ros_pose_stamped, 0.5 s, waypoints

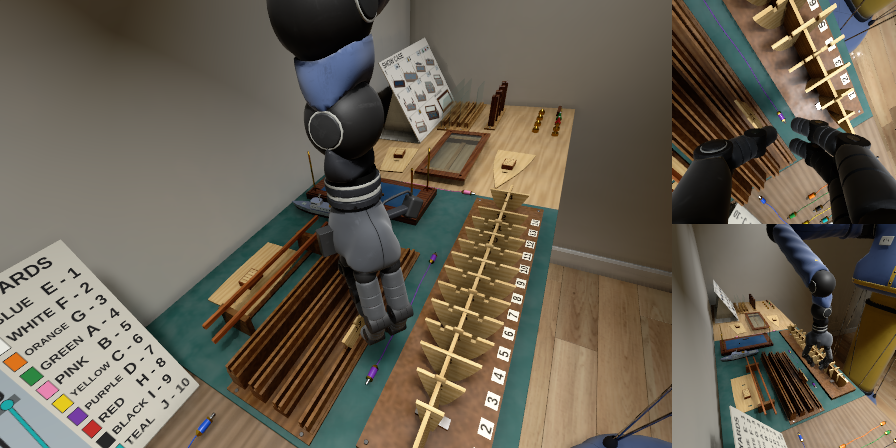R 665 65 136, -7 9 -99, -67 73 11, 16, tips 0 -20 176, 15 18 178, -15 18 178. Base. Camera 571 337 509, 34 -73 -59, -93 -34 -12
pose: {position: {x: 0.6654, y: 0.0649, z: 0.1361}, orientation: {x: 0.364, y: -0.930, z: -0.053, w: 0.016}}
gripper: {position: 0.0159}
thumb: {thumb_x: 0.0000, thumb_y: -0.0203, thumb_z: 0.1764}
index: {index_x: 0.0152, index_y: 0.0180, index_z: 0.1777}
middle: {middle_x: -0.0152, middle_y: 0.0182, middle_z: 0.1779}
base: {forward: 0.0000, left: 0.0000, turn_left: 0.000}

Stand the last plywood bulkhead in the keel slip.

pose: {position: {x: 0.7050, y: 0.0303, z: 0.1060}, orientation: {x: 0.599, y: -0.799, z: -0.045, w: 0.031}}
thumb: {thumb_x: 0.0000, thumb_y: -0.0201, thumb_z: 0.1764}
index: {index_x: 0.0152, index_y: 0.0173, index_z: 0.1777}
middle: {middle_x: -0.0152, middle_y: 0.0190, middle_z: 0.1779}
